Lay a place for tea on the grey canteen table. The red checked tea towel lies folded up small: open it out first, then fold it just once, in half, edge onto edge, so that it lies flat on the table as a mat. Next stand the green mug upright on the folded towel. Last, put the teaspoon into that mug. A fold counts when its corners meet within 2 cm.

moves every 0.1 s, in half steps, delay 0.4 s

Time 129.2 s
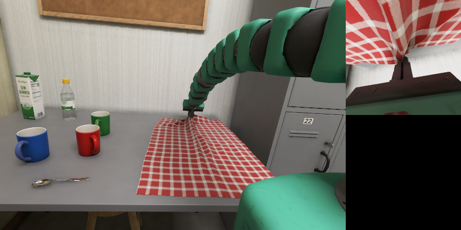C518 R529580505496574567400500493003e539500409

R503424417480500498500
R505432409478500499500
R506440408478500499500
R507446401477500497500
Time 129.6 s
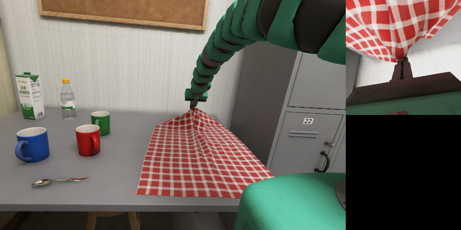C518 R530564493496579561400500493003e541479402

R507454396477500497500
R506464392477500497500
R507474389477502497500
R508484384476500498500
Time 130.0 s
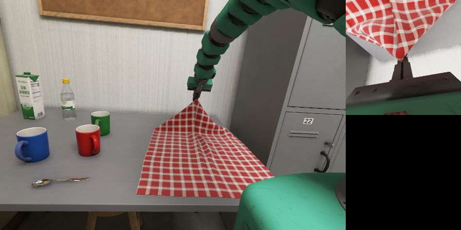C518 R531549475496586550400499493003e546461391

R509496386476500498500
R509502386477500500500
R509510386477500500500e539488472
R508516387476500498500e534496475
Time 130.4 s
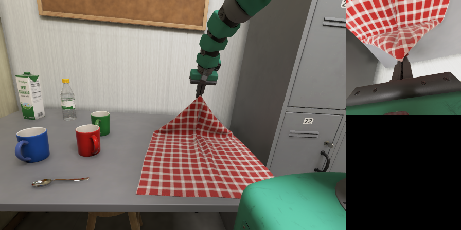C518 R532541453498592538400500493003e556447382

R504530389477500500500
R507542394478500499500
R509550397478500499500e505516485
R505554402480500498500e497520490
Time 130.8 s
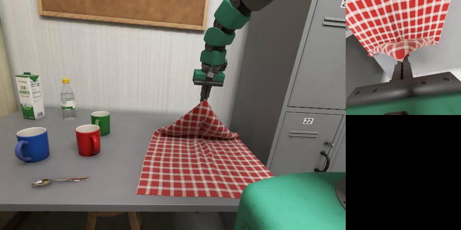C518 R534542429498597524400500493003e566441375

R508562407481500499500
R507564413481500499500
R506572420483500498500
R506580423484500500500
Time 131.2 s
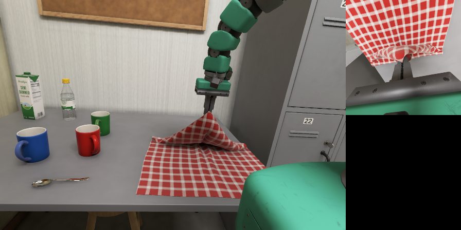C518 R535550407499600510400500493003e570443373

R504578432488500500500e477552520
R504576447
R503566459496500500500
R503546473
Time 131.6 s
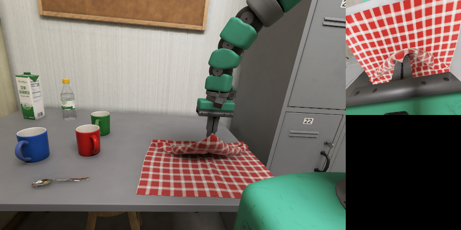C518 R536565388500600498400500493003e568450373

R499524487498502501500
hold
hold
hold
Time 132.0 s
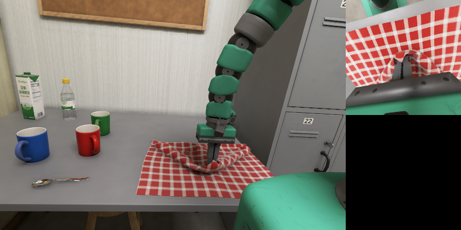C518 R537582376501600492400500492003e560460378

hold
hold
R500498500
hold
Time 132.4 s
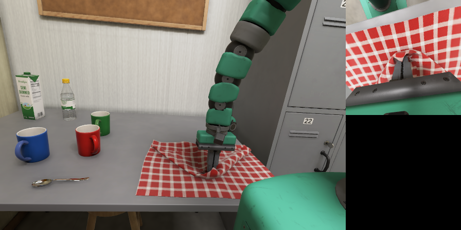C518 R537585375501600491400500493003e558462379

R500500500
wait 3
R500502500
R500504500
hold
hold
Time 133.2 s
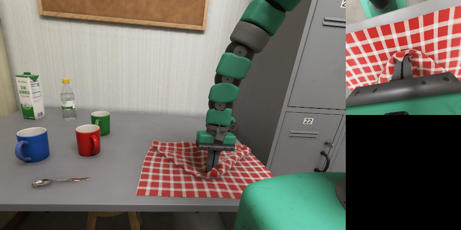C518 R537585375500600491400500493003e558462379

R499500498
hold
hold
R502500499500500500525
R500498500500500500530
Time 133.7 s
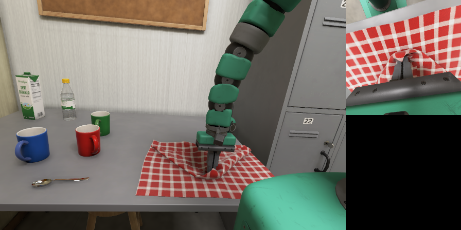C518 R537586375500600491400500493003e558463379

R500478500
R495456503500500500516
R476450526502498499500
R452460549502498499497
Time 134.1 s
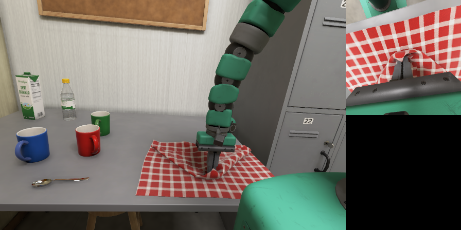C518 R537586375501600491400500493005e557463379

R437480562503500501500e473510505
R429496569504500500493e449522509
R425508574506500499500e426526509
R428512575506500499497
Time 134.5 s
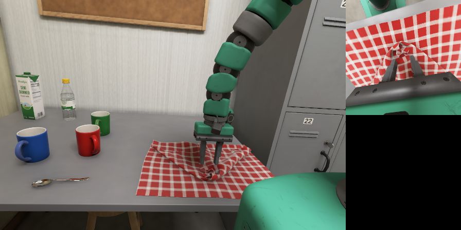C518 R533578379501600492400500493036e560458377

R424506577507500500500e405518507
R424504577507500500497
R426510576506500499500
R428504575509500499500
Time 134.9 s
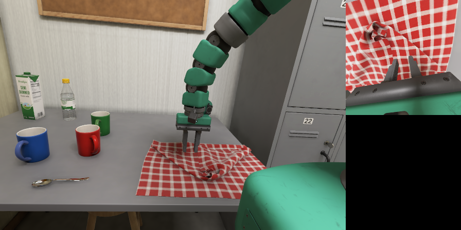C518 R518578394501600493400500493025e551462379

R435506566
R448504554506500499500
R467502531
R488500512504498500497
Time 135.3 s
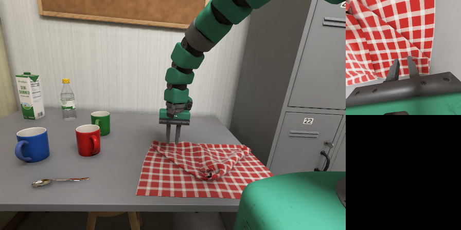C518 R502579410500600496400500493023e530467380

hold
R500498500501500502500
hold
hold
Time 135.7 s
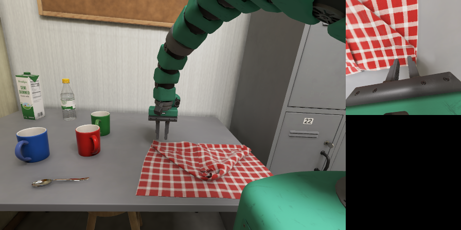C518 R493580419501600499400501493023e515473381

hold
R499514503502500499500
R497528506
R496532505
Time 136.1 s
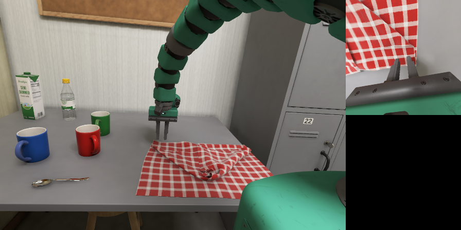C518 R493580419500600499400500493020e515473381

R500526500
R501520497
R502512499
R502508499
R501504497
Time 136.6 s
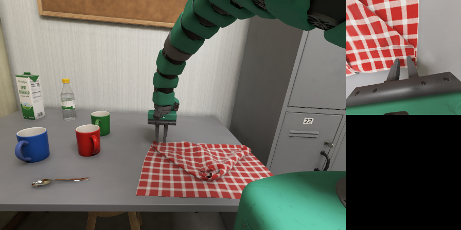C518 R492585420501600500400501493020e513477381

R499502498
hold
hold
R497500499
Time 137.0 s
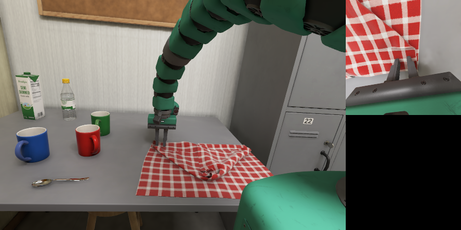C518 R493589420501600500400501493020e512480382

R485500497500496500500
R472500496500492500500
R462500499500488500500
R457500502500488500500
R456500507500492500500
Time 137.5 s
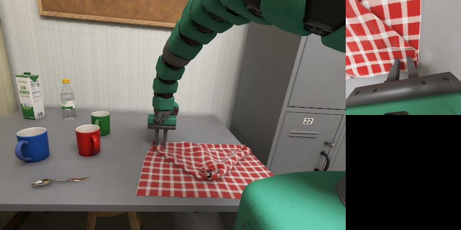C518 R492589421500600500400500492019e512480382

R459500513501496502500
R460500519
R461500521
R459500522
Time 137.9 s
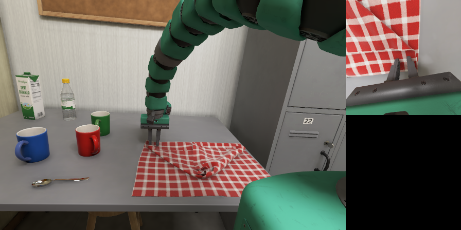C518 R484589420500600500401500485019e506481381

R464500521
R465500520
R466500518
R480500509
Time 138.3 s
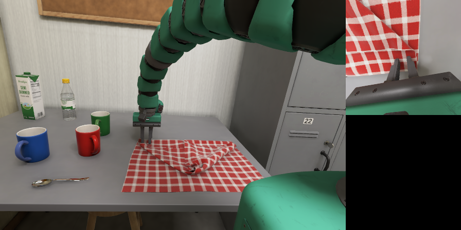C518 R475589424500600500401500483019e499485382

hold
hold
hold
R506472499500500500535
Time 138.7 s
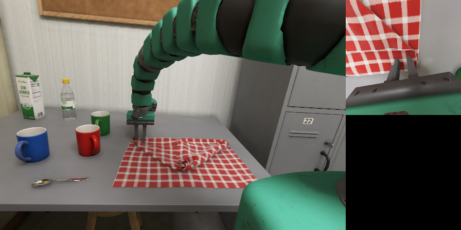C518 R469590428500600500401500483019e494491382

R519446501500500500540
R550446506502502499540
R582466510501504497522
R603482514499506498500
R606492514500508500500e577480517
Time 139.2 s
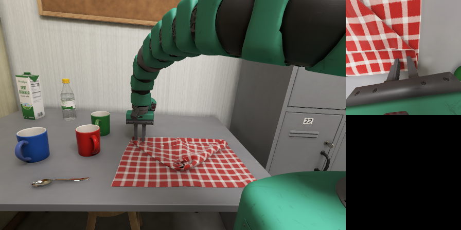C518 R469588428500600500401500483020e494490382

R606496514500508500500e578488514
R604502511499506498500e575492517
R596508513499504498500e567498519
R581518511e553510515
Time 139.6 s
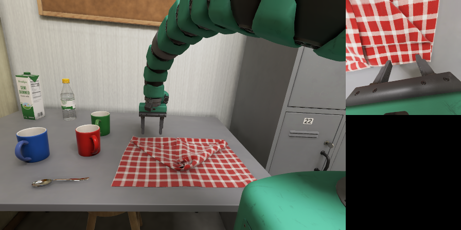C518 R484580430500600501401500486064e506479385

R551530505e529522511
R524534502
R506528499
R502516499
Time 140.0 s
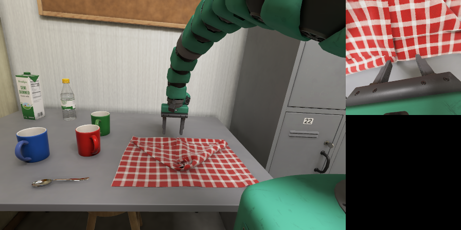C518 R506581434500600500400500491064e522477388

R499508498
R499506498
hold
hold
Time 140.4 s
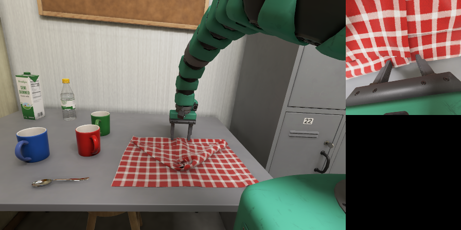C518 R514588435500600500400500491064e526482390

hold
R501500497500500500508
hold
hold
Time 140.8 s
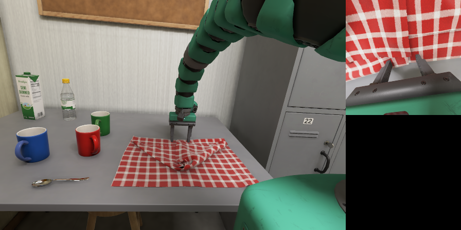C518 R513589435500600500400500491064e525483391

R500500500
R500500500500500500508
hold
R500500500500500500509
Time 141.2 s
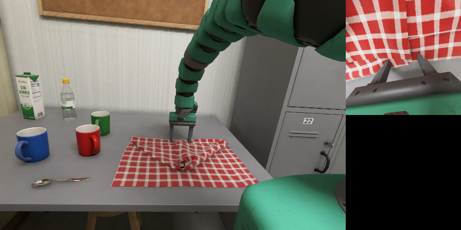C518 R513589435500600500400500491072e526483390

hold
R501500497500500500508
R502500499
R500500500
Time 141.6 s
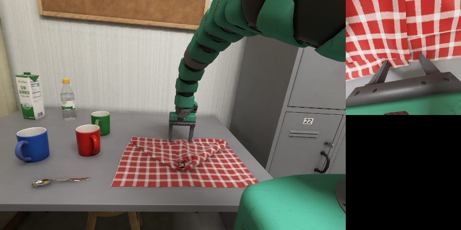C518 R513589435500600500400500491088e526483391

hold
R501500497
hold
hold
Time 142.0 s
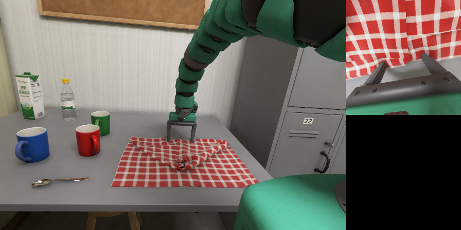C518 R513589435500600500400500491096e526483391

R502472496500500500494
R503450494497500499490
R504456491488504500484
R504480491475508501478
R506492490468508500500
R505494488468508500489
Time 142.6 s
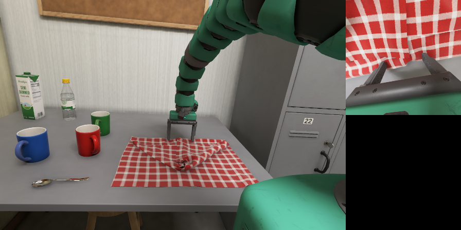C518 R514586434500600500400500491096e526481390

R503496485468508500500
R504498484467508499491
R504496486468508500500e508562542
R504498486468508500489e521560543
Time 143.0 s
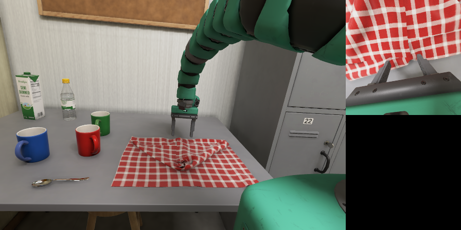C518 R515582432500598482400499496060e526481394

R506496490475508501500
R503498489481506499500
R500500493484504500500e527530530
R501498495485504502500
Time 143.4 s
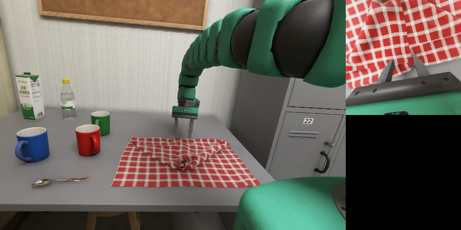C518 R515582429498592460400499502040e526493401

R504494495489504502500e536502530
hold
R503492498
hold
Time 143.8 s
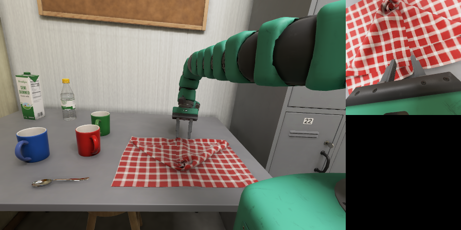C518 R515582427497585447400500506040e530501408

hold
hold
R472494500509498499500
R444488503520496498500
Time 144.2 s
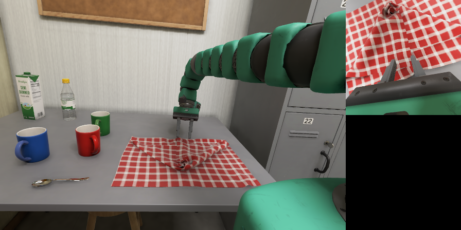C518 R516581427496583445400500507040e534501411

R421482504530494499500
R412482508534492499500
R402490507537492499500
R397498507537492499500
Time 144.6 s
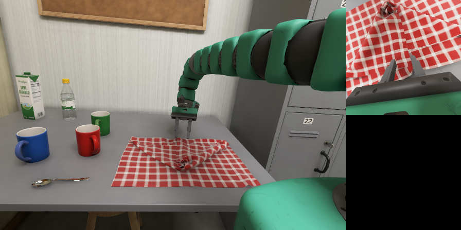C518 R512581427497585448400500506040e533499410

R398506509537494499500
R395510511536494502500
R404512510534494503500
R419516508529494502500
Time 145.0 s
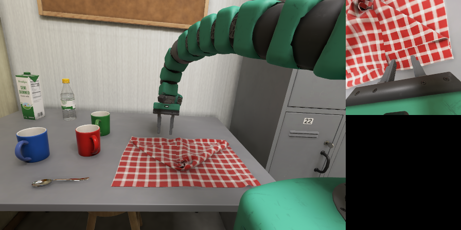C518 R493579428500595470400500501040e519486403

R449526504519496501500
R476532503
R493526500
R499516498
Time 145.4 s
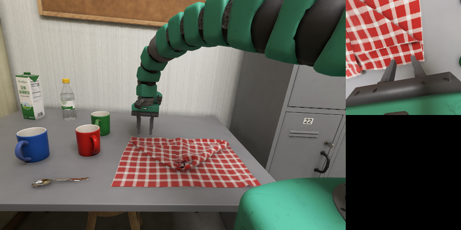C518 R471582430500600493400500496040e503484393

R501508497
R502506499
hold
hold
